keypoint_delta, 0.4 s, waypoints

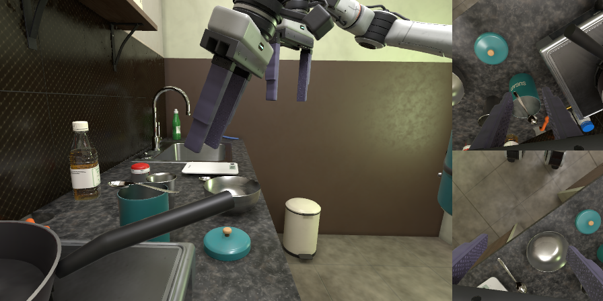R 152 -17 588, 0 100 0, -72 0 -70, 128. L -32 58 350, -37 92 8, -40 -8 -91, 48. Camera 281, 0 20 98, 100 -2 0

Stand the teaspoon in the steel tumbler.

R500500500499500500500500500 L494592557456466502416456493
